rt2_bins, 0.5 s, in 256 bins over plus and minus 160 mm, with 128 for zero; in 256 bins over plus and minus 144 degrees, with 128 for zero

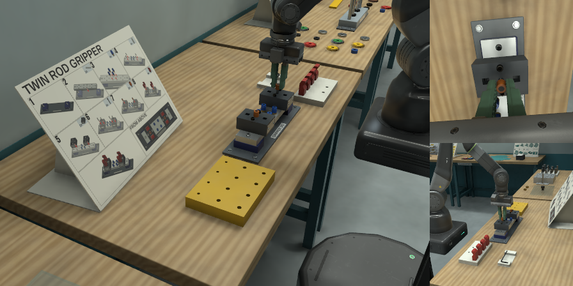R 411 95 110, 0 0 -100, -100 -1 0, 13. Base. Camera 53 1173 616, 39 -75 -53, -88 -47 1

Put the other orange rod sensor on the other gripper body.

0 128 128 123 128 128 128 255 128 128 128
